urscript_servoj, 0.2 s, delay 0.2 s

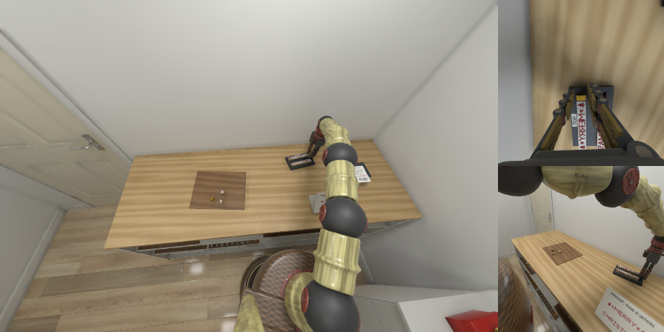R joints 1 70 13 36 1 59 -123, 857 -12 893, 1 1 -100, -86 -52 -1, 28. Torso joints 355. Base. Camera 52 210 1833, 53 14 -84, 26 -96 0
servoj([0.0189, 1.2260, 0.2300, 0.6347, 0.0103, 1.0367, -2.1398])
rq_move(200)
set_torso([0.355])
set_base([0.000, 0.000, 0.0000])

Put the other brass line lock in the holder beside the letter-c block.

servoj([0.0162, 1.1967, 0.2366, 0.6546, 0.0102, 1.0393, -2.1371])
